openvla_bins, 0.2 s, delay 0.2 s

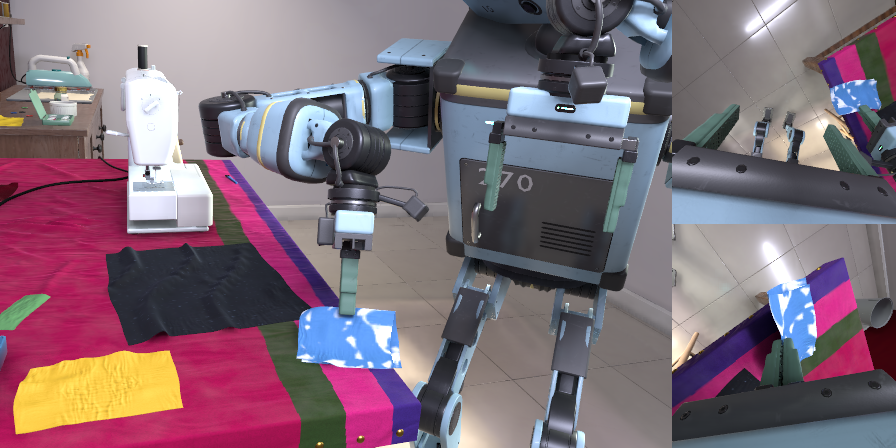R 15 107 768, -6 100 -5, 3 -5 -100, 2. L 225 -16 618, -7 95 29, -89 -19 40, 110. Camera 375, 7 -95 -29

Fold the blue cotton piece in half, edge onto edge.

128 132 139 108 125 126 8 128 128 128 128 128 128 255
